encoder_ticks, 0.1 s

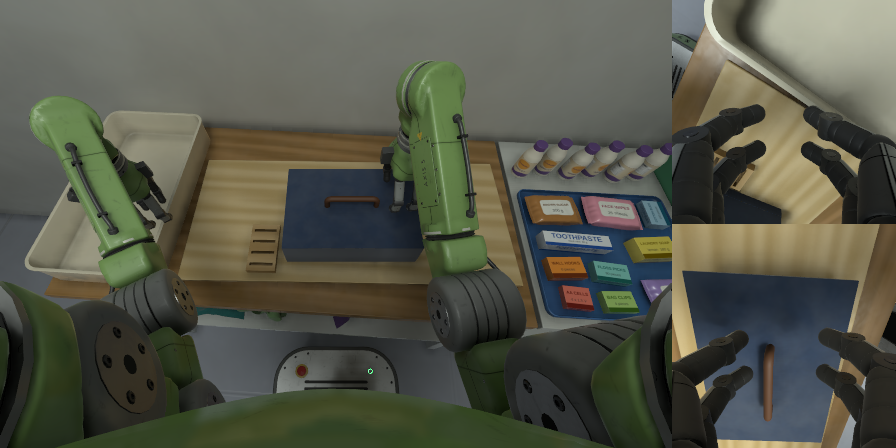R joints -9 -23 96 45 105 165 -70, 469 -134 196, 0 0 -100, -100 -8 0, 60, tips 18 -38 147, 18 38 147, -18 38 147, -18 -38 147. L joints 30 -17 86 47 66 -154 -114, 439 401 161, 0 0 -100, 86 50 0, 32, tips 18 24 146, 18 -24 146, -18 -24 147, -18 24 146. Torso joints 679. Base. Head 0 62. Camera 97 1 746, 47 0 -88, 0 -100 0
1942,1791,3141,2557,3243,3920,1250,60,18,-38,147,18,38,147,-18,38,147,-18,-38,147,2387,1849,3024,2583,2795,294,750,32,18,24,146,18,-24,146,-18,-24,147,-18,24,146,679,0,0,2048,2049,2754

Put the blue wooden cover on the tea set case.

done
